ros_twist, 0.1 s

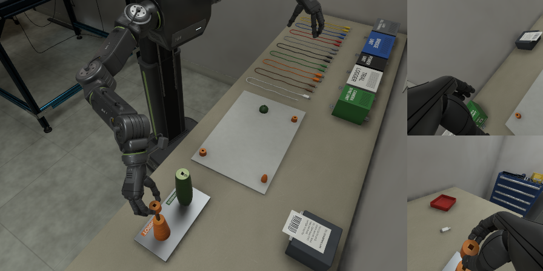R 622 -599 184, 44 16 -88, 36 -93 1, 24, tips 12 20 104, 20 56 105, 5 57 105, -8 35 47, -18 35 43. L 566 107 371, 0 0 -100, -100 0 0, 81, tips 13 10 103, 18 -89 104, 3 -90 105, -11 -90 102, -24 -88 86. Base. Camera 951 -752 828, -47 47 -75, 71 70 0

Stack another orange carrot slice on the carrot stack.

right_twist: {linear: {x: -0.001, y: 0.003, z: -0.042}, angular: {x: 0.00, y: 0.00, z: 0.00}}
right_gripper: {position: 0.009}
right_thumb: {thumb_x: 0.000, thumb_y: 0.000, thumb_z: 0.000}
right_index: {index_x: 0.000, index_y: 0.000, index_z: 0.000}
right_middle: {middle_x: 0.000, middle_y: 0.000, middle_z: 0.000}
right_ring: {ring_x: 0.000, ring_y: 0.000, ring_z: 0.000}
right_little: {little_x: 0.000, little_y: 0.000, little_z: 0.000}
left_twist: {linear: {x: 0.000, y: 0.000, z: 0.000}, angular: {x: 0.00, y: 0.00, z: 0.00}}
left_gripper: {position: 0.081}
left_thumb: {thumb_x: 0.000, thumb_y: 0.000, thumb_z: 0.000}
left_index: {index_x: 0.000, index_y: 0.000, index_z: 0.000}
left_middle: {middle_x: 0.000, middle_y: 0.000, middle_z: 0.000}
left_ring: {ring_x: 0.000, ring_y: 0.000, ring_z: 0.000}
left_little: {little_x: 0.000, little_y: 0.000, little_z: 0.000}
cmd_vel: {linear: {x: 0.000, y: 0.000}, angular: {z: 0.00}}
